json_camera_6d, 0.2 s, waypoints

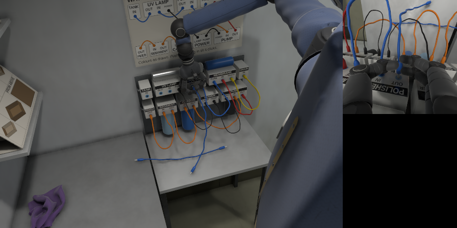R 124 -123 1490, 23 72 65, -94 34 -4, 2, tips 0 -14 159, 15 8 162, -15 13 160. Base. Camera 1883, -9 -79 -61
{"arm": {"position": [0.124, -0.123, 1.490], "rotation": [0.255, 0.602, -0.756, -0.939, 0.342, -0.044], "gripper": 0.002, "thumb": [0.000, -0.014, 0.159], "index": [0.015, 0.008, 0.162], "middle": [-0.015, 0.013, 0.160]}, "base": [0.000, 0.000, 0.000]}

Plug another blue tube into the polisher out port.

{"arm": {"position": [0.123, -0.124, 1.493], "rotation": [0.255, 0.602, -0.756, -0.939, 0.342, -0.045], "gripper": 0.000, "thumb": [0.000, -0.003, 0.152], "index": [0.015, -0.003, 0.155], "middle": [-0.015, 0.004, 0.155]}, "base": [0.000, 0.000, 0.000]}
